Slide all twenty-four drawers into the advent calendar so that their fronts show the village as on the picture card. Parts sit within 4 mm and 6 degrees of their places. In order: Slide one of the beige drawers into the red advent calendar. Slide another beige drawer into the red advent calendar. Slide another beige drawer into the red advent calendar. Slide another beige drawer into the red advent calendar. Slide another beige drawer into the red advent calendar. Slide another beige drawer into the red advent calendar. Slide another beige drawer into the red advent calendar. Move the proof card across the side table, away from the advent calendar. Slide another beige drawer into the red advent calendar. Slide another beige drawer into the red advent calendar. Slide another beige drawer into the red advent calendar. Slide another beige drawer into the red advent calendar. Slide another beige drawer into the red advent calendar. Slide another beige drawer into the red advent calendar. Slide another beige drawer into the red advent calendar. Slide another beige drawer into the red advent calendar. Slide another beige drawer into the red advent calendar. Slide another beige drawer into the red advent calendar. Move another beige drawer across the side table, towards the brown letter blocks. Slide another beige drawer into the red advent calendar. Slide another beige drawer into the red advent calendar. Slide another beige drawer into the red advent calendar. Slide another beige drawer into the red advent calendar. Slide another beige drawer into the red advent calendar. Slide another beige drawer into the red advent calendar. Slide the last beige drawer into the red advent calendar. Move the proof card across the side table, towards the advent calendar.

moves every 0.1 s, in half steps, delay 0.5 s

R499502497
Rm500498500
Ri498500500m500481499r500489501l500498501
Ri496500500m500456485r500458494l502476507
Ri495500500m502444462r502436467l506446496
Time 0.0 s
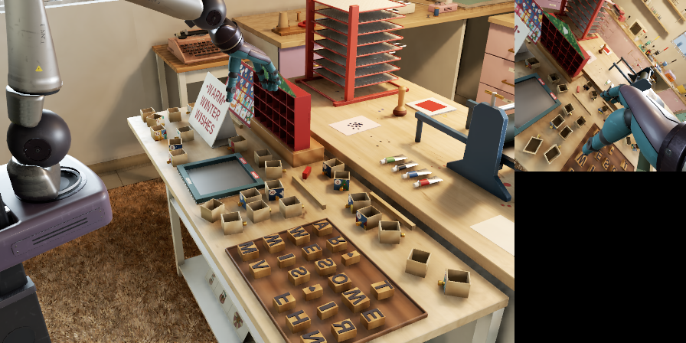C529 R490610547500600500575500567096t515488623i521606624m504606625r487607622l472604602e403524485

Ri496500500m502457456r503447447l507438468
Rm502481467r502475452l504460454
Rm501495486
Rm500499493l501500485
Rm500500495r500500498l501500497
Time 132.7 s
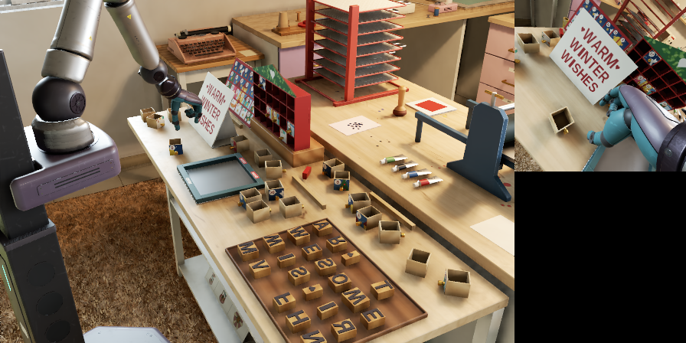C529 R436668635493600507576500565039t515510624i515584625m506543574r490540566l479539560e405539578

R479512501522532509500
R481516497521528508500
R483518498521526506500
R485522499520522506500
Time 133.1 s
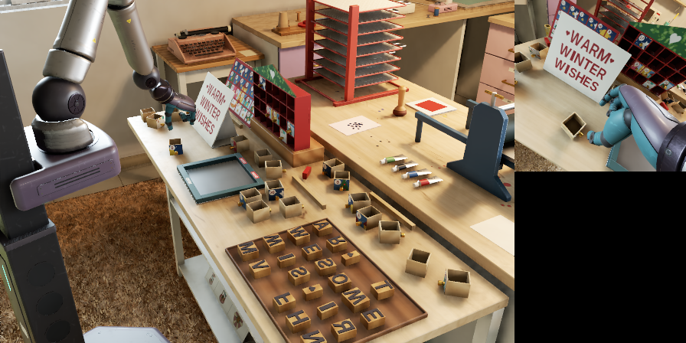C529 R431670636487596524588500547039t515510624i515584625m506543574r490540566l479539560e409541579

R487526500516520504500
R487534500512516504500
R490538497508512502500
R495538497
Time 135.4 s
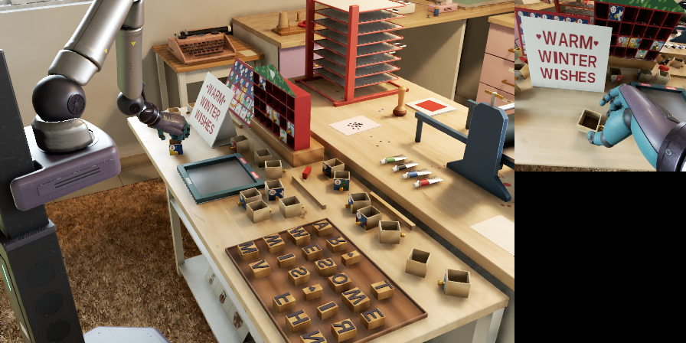C529 R426681638491587549598500518039t515510624i515584625m506543574r490540566l479539560e417555591

R499518497
hold
hold
hold
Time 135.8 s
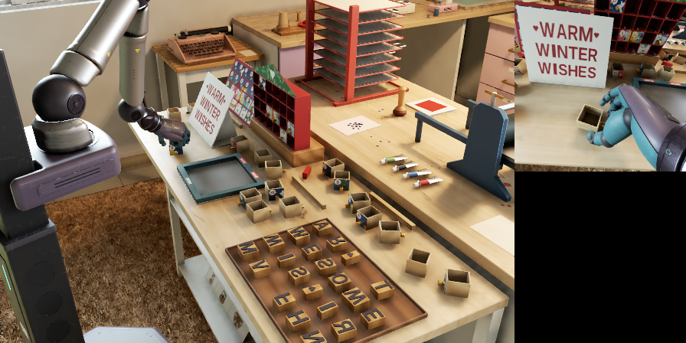C529 R426688638491587549598500518039t515510624i515584625m506543574r490540566l479539560e419562595

Rt500505500i500495500
hold
Rt500505500i500495500
Rt500504500i500495500
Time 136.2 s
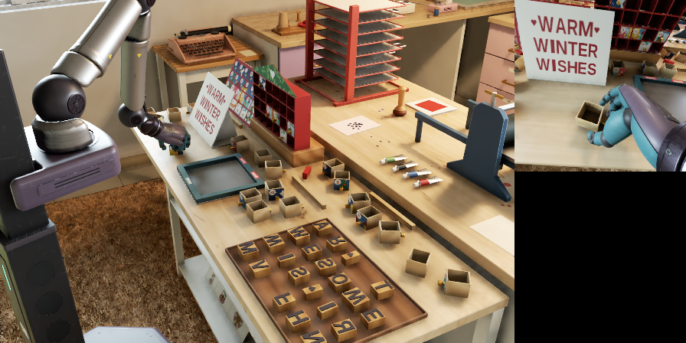C529 R425690638492587549598500518039t515510624i515584625m506543574r490540566l479539560e419564596

Rt500503500i500495500
Rt500503500i500495500
Rt500504500i500495500
Rt500504500i500495500
Rt500501500i500498500
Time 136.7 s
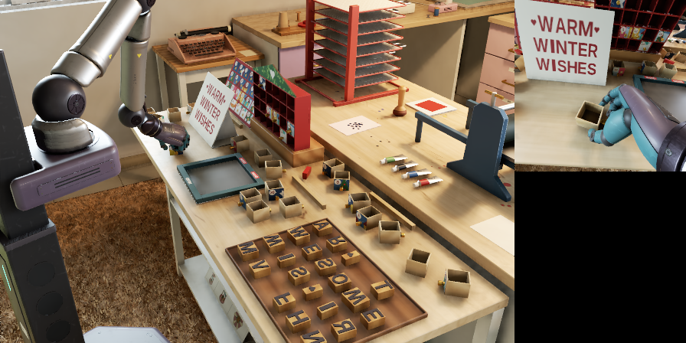C529 R425690638492587549598500518031t515515624i515578625m506543574r490540566l479539560e419564596

Rt500505499i501494499m500500499r500500499l500500499
Rt500510498i501490498m500500497r500500497l501500497
Rt501511498i502489498
Rt501512498i501488498m500500497r500500497
Rm500500497r500500497l501500497
Rm500500497
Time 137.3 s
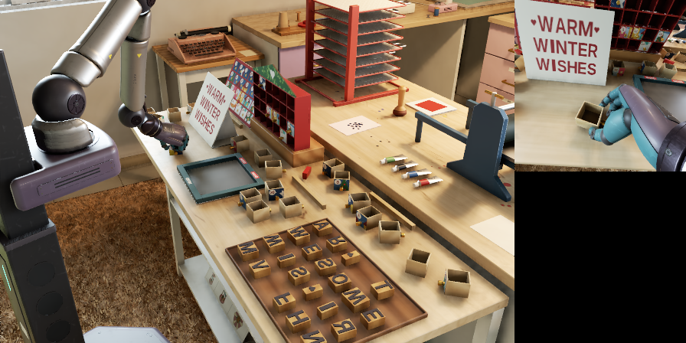C529 R425690638492587549598500518026t515517624i515574626m506543574r490540566l479539560e419564596

R499494497m500500497r500500497
R499480497m500500497r500501497l500500498
R500464496502502501500
R501450494502504501500m500500497r500501497l500501498
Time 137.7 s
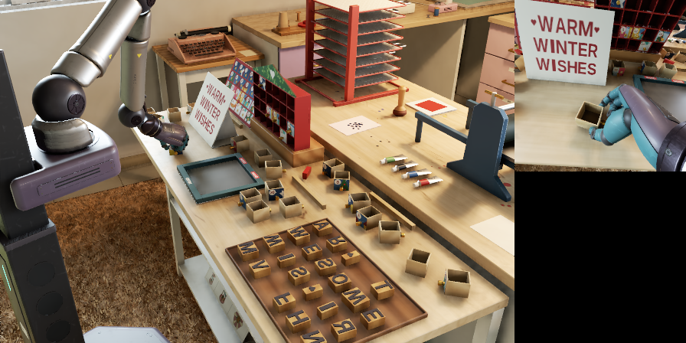C529 R425690638491587549598500518025t515519624i515573625m507543571r490540563l479539557e419564596

R511442492500510500500
R523438489500516500500
R537438485500526500500m500501498r500501499l500501499
R551444479500532500500
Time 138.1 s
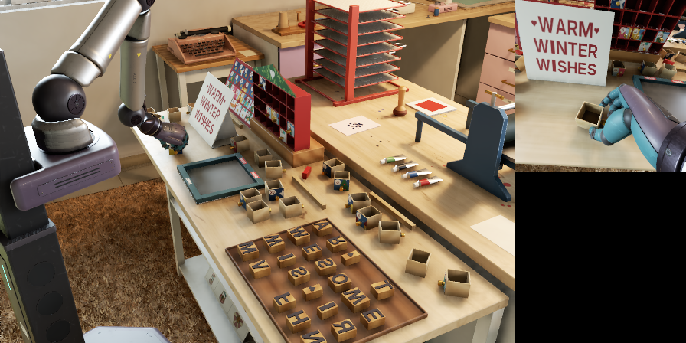C529 R425688638491587549598500518025t515518624i515573625m507544567r490540559l479539554e418561595

R560448474502538501500
R567454469500540500500m500501499r499501499l500501499
R574456466500542500500
R580460462500542500500
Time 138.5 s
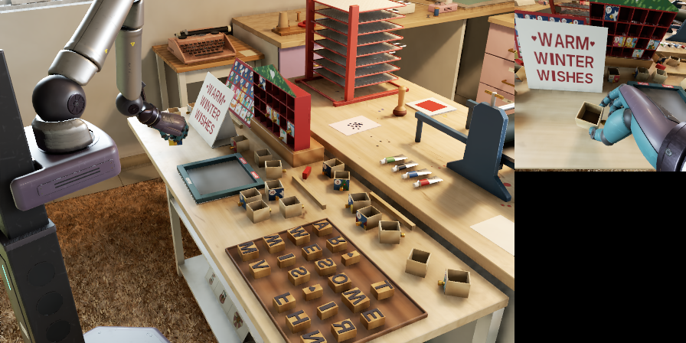C529 R428678637495586550599500511025t515518624i515573625m507544564r490541557l479540552e415551588

R583462461503544499500
R583462461501544498500
R582462463501544498500
R583464466500542500500
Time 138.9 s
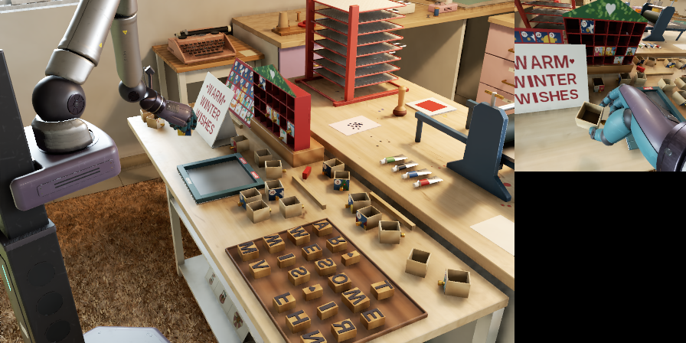C529 R438669633505586550599500489025t515518624i515573625m507545563r490542556l479541551e411544581

R582468467500542500500
R584468467500544500500
R583466464501544498500
R581466465501544498500
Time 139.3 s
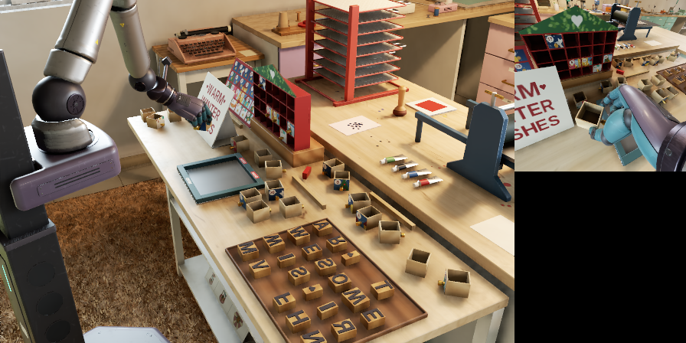C529 R453662626518586548593500465025t515519624i515572625m507545562r490542556l478542551e410540576

R579466464501542498500
R580466467500540500500
R578468470500538500500
R574470475500536500500
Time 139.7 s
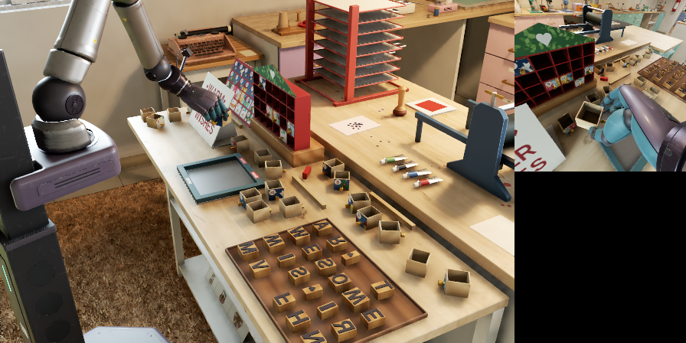C529 R467656621530586542582500442025t515519624i515572625m507545562r490542556l478542551e412539573

R569474479501534498500
R567478483501530498500
R564482488501526498500
R564488494500520500500
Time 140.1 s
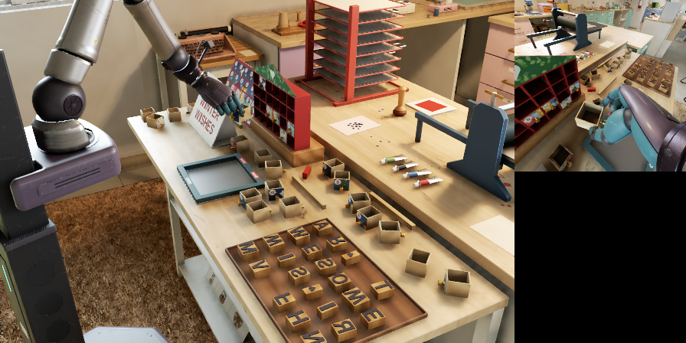C529 R481650615539586534565500424025t515519624i515572625m507545562r490542556l478542551e416539571

R558492500500514500500
R554494505
R545496509501504498500
R537498512
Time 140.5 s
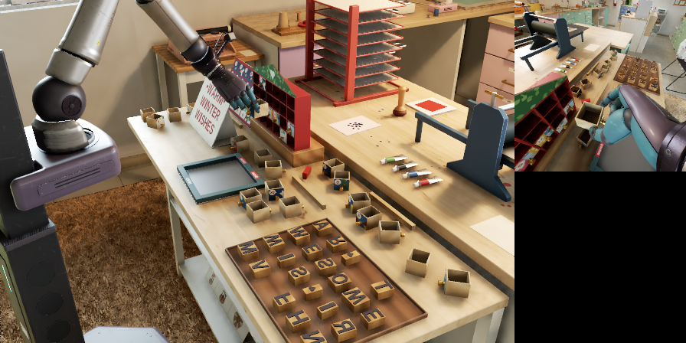C529 R493645611545585526549500413025t515519624i515572625m507545562r490542556l478542551e420542571

R524500510
R513500505
hold
R501502498
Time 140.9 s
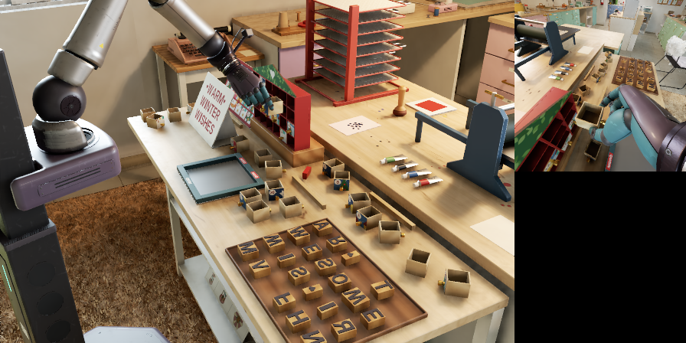C529 R503643611547585522542500409025t515519624i515572625m507545562r490542556l478542551e425545573

hold
hold
hold
hold
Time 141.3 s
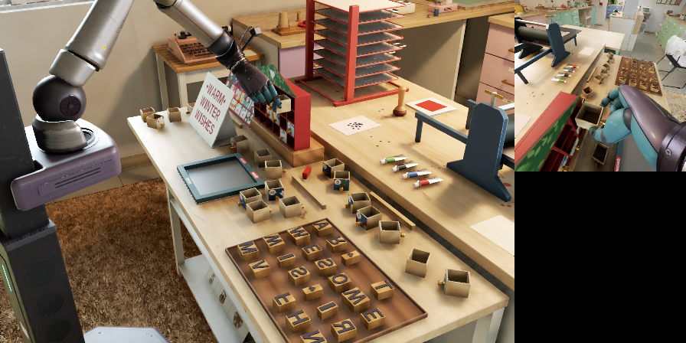C529 R507643613548585522542500409025t515519624i515572625m507545562r490542556l478542551e426547574

R497500496
hold
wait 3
R504504500
R509506500
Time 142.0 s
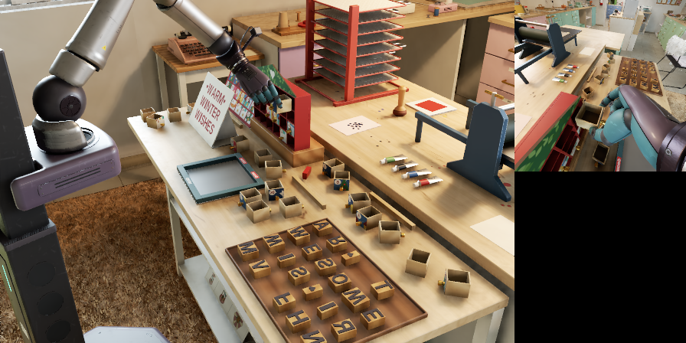C529 R507643613548585522542500409025t515519624i515572625m507545562r490542556l478542551e426547574

hold
hold
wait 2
R501500498499498497500
R503500499
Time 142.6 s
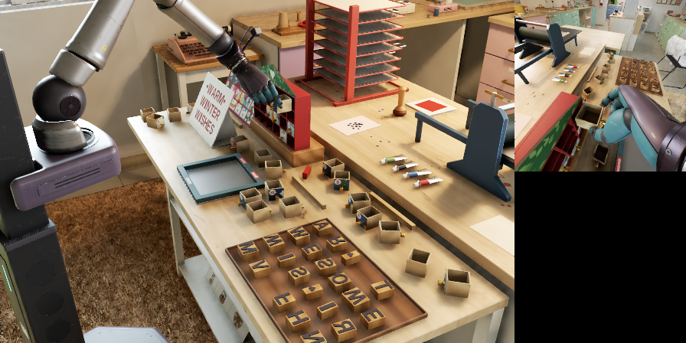C529 R508644613548585522542500409025t515519624i515572625m507545562r490542556l478542551e427548574

R504500500499498497500
R504500500
R508502502
R512502504
R516502504
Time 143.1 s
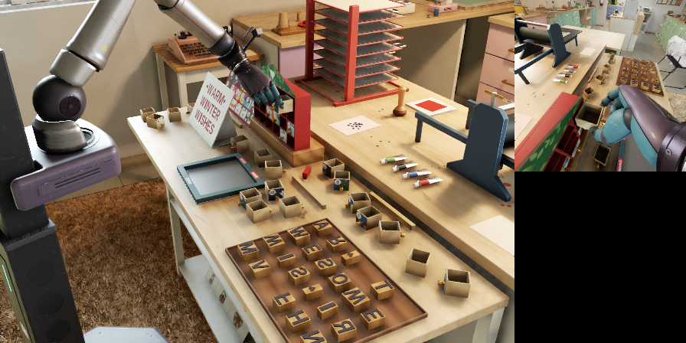C529 R509644613549585522542499409025t515519624i515572625m507545562r490542556l478542551e427548574

R518500505
R521500504
R521500506
R521502506
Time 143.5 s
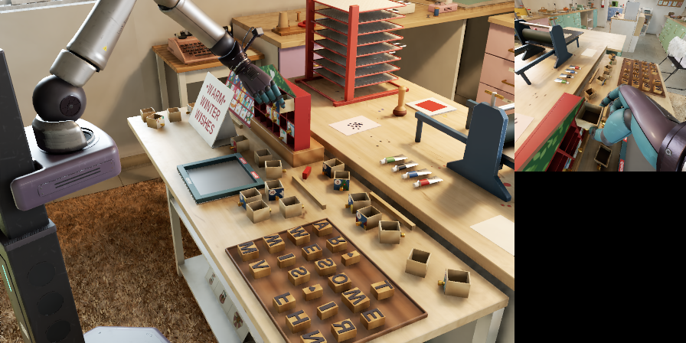C529 R510644614549584522543499410025t515519624i515572625m507545562r490542556l478542551e427548575

R521502506
R514502503
hold
hold
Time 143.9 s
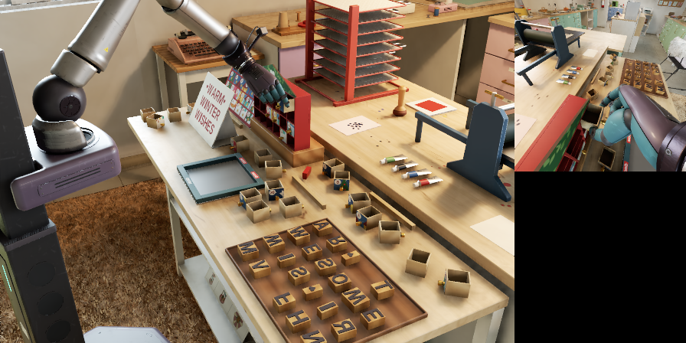C529 R513644615549585522543499410025t515518624i515572625m507545562r490542556l478542551e429550575

hold
hold
hold
R502500496
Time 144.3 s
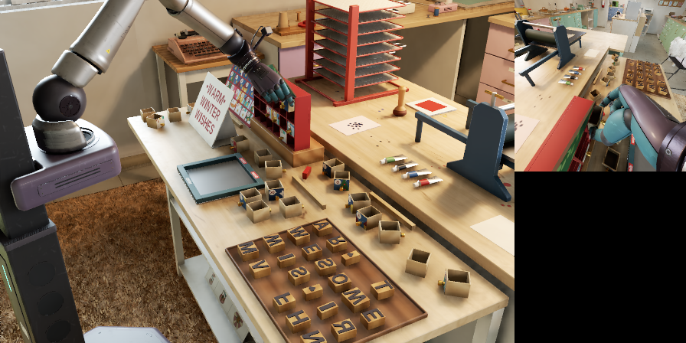C529 R516644617549585522543499410025t515518624i515572625m507545562r490542556l478542551e431552576

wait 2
Rt500506499i501494499
Rt500501500i500501500
R500502496t500498500i500503500
Rt500496500i500505500
Rt500495500i500508500m500499503r500499502l500499501
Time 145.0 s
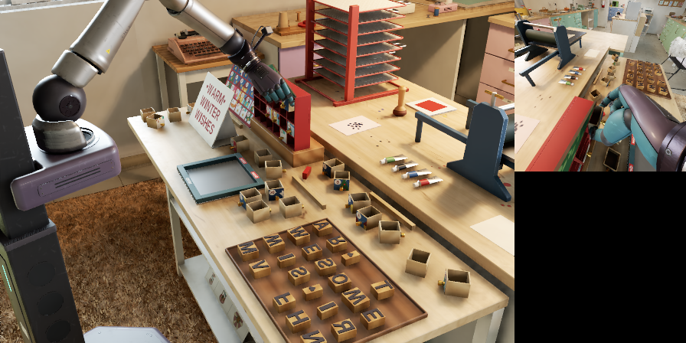C529 R516644617549584522543499410026t515517624i515572625m507545562r490542556l478542551e431552576

Rt500495500i500506500m500499506r501497503l500498505
Rt500499500r500498506l500499504
Rt500501500m500500506r500499504l501498504
R493500496501500498500m500500506r500500503l501499504
R484500492503500495500r500500502l501499504
R475500487505500489500m500499503r500500502l500501503
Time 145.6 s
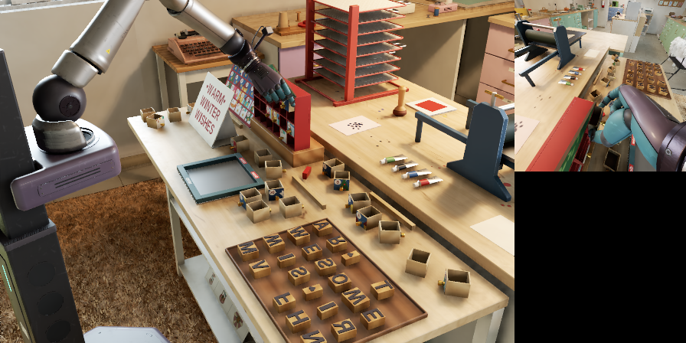C529 R517644616549584522543499410034t515513624i515578625m507545564r490542557l478541551e431552576

R470502485506500488500r500500502l500500502
R473502486505500489500r500500502l500500501
Rm500500501r500500502
hold
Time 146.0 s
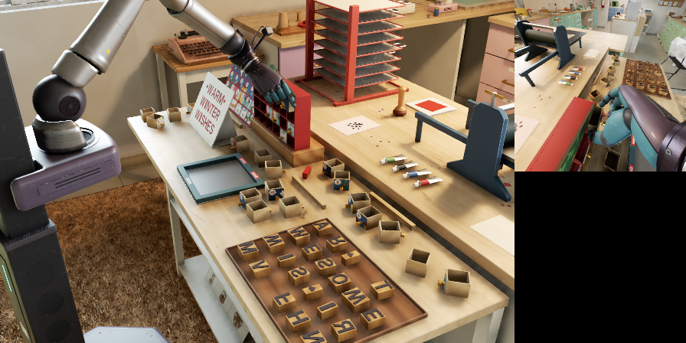C529 R516644616549584522543499410035t515513624i515580625m507544572r490540562l479539557e430551576

hold
R499502497t501503500i501497500
Rt501507500i501493500m500500498r500500499l500500499
R497502496t500502500i500498500m499500500r500500501l501500500
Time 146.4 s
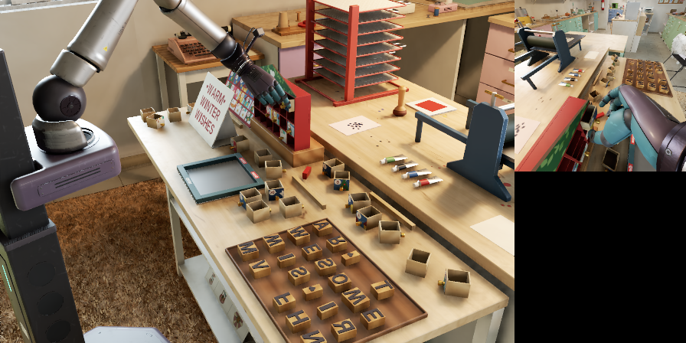C529 R512643614555580524543499410034t515513624i515580625m507543574r490540565l479539559e427549576

Rt500506500i500494500m500500499r500500499l500500499
Rt500508500i500491500m500500501r500500501l500500501
R500502500t500511500i500488500
Rt500510500i500493500
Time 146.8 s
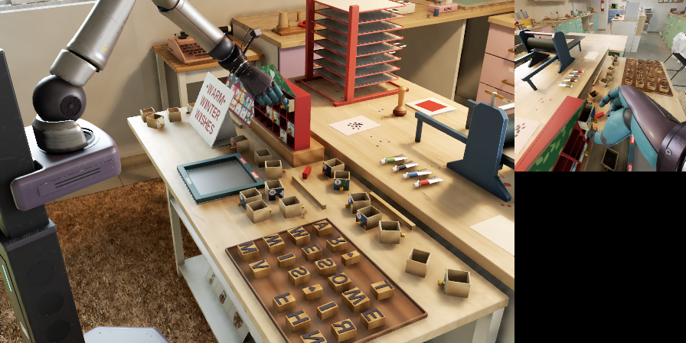C529 R511643614555580525543499410030t515515624i515578625m507543574r490540565l479539559e427548576

Rt500503500i500495500
Rt500503500i500497500
Rt500499500i500498500
Rt500505499i500494498m500500499r500500499l501500499
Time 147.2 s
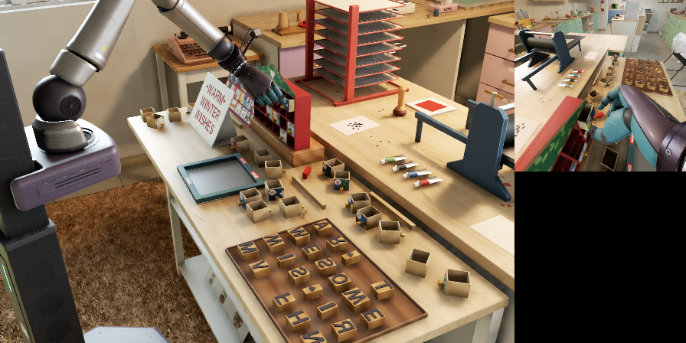C529 R511644614555580525543499410017t515524624i515568626m506543574r490540566l478539560e426548576

Rt500502500i500499500m499500500r500501500
R503502499t500503499i500496499m500500499
R508502502t500506499i501494499m500500498r500501498l500501498
R515502505t500498500i500501500m500500501r500500501l500500501
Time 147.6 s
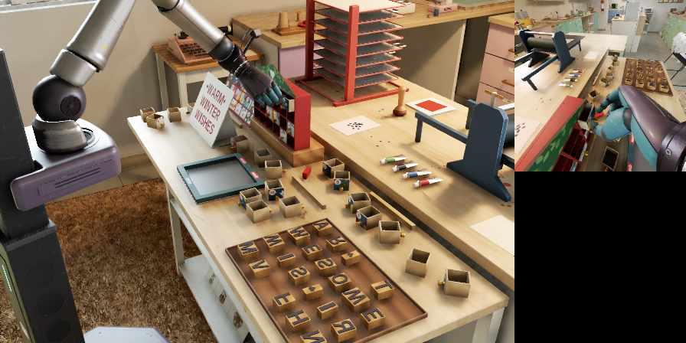C529 R511644614555580525543499410010t515528624i515564626m506543574r490540566l478539560e427549576

R519500507t499499501m500500501r500499501l500500501
R521500508
R521500508
R517500506
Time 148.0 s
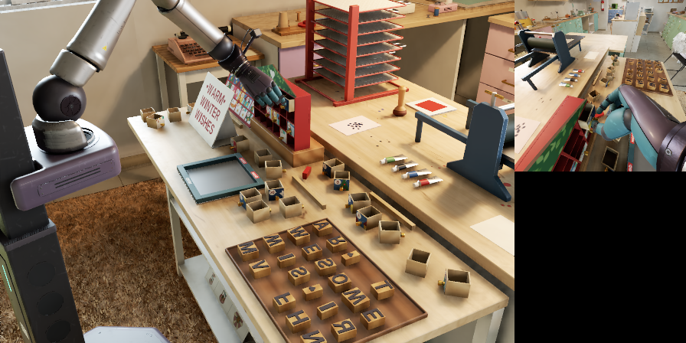C529 R512644615555580525543499410004t515532623i516559625m506543573r490541565l479539559e427549576

R514502503
R511502501
hold
Rt501500500i500501501
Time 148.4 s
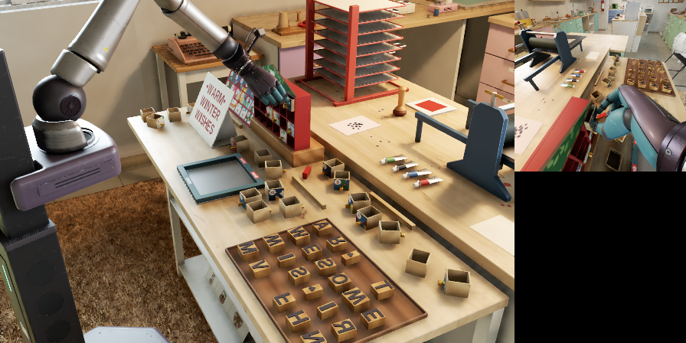C529 R515644616555580525543499410007t515531624i516562625m506543574r490540566l479539560e429551577

Ri500502501
hold
hold
R491498495
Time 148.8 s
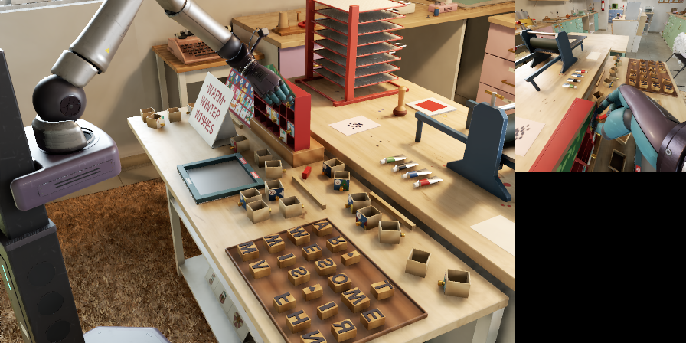C529 R517644617555580524542499409007t514531624i515562625m506543574r490540566l479539560e430552577

R478496491501498498500t501497500i499505500
R460492486501494498500i499505500
R447490484500488500500t500495500i500505500
R438492493500482500500t500495500i500504500
R435498505500474500500t500494500i500504500
R433506517500468500500i500504500
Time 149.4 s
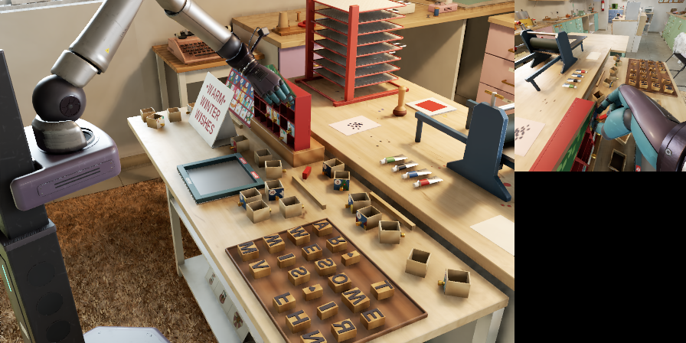C529 R516643617555580525543499410008t515531624i515563626m506543574r490540566l479539560e429551577

R431512525500464500500t500495500i500505500
R426516532501460503500
R423520537501458503500t500496500i500504500
R425522542500456500500t500497500
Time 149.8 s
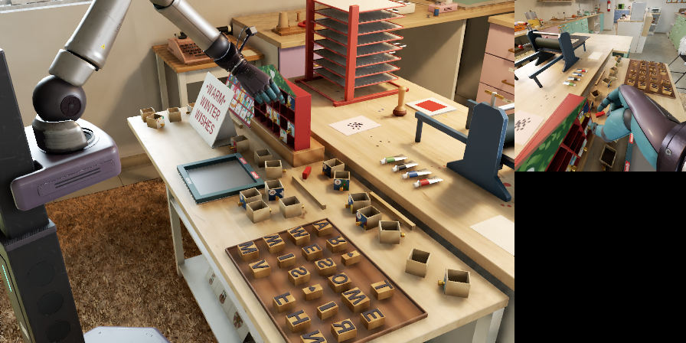C529 R506642616553580530551498414016t515525624i515569625m506543574r490540566l479539560e423545574

R426526548500456500500t500496500i500503500
R427526550500456500500
R428524549500458500500t500497500i500503500
R426522548502456501500
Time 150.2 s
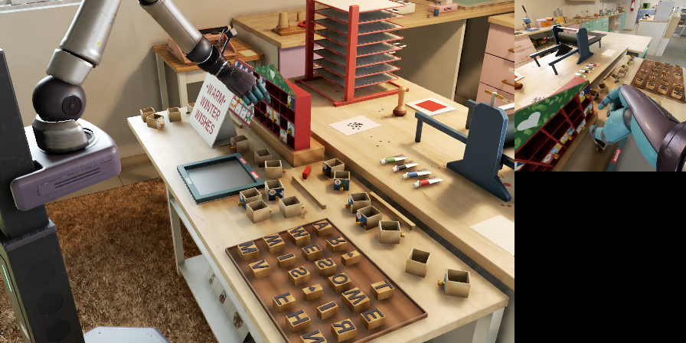C529 R494644622544580541569499428024t515520624i515574626m506543574r490540566l479539560e418541572

R426520548501456503500t500498500i500502500
R428520553501456503500
R429520556500458500500t500498500i500502500
R429524556500458500500
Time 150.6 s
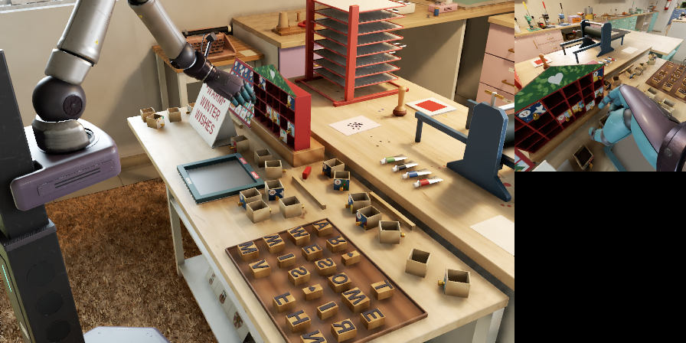C529 R481648631533580550585498447029t515516624i515577626m506543574r490540566l479539560e415540573

R428526553500456500500t500498500i500502500
R430526554500456500500
R432524555500456500500
R432524555500456500500
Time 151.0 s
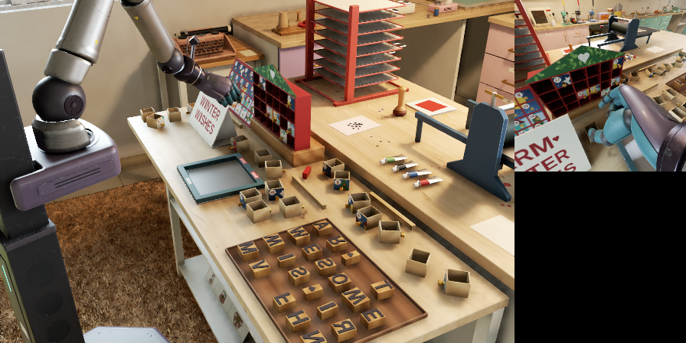C529 R469651641518580557596499470032t515515624i515579626m506543574r490540566l479539560e414540574

R431522557501456503500i500501500
R432522555502456501500
R431522557502458501500t501499500
R429522556500458500500
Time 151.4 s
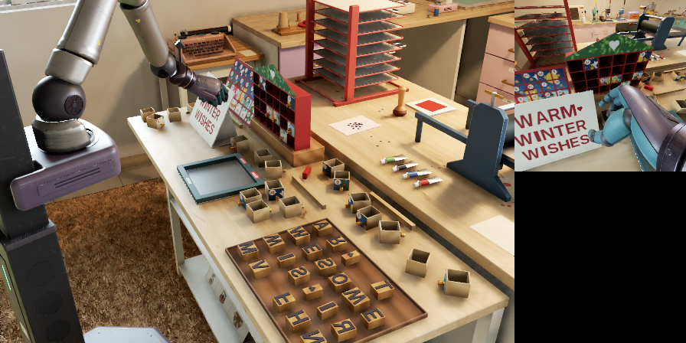C529 R456655651504580559600499496034t515513624i515581626m506543574r490540566l479539560e415542577

R429524556500456500500t500499500
R427524555500456500500
R429524556502456501500i500501500
R427524555501458503500
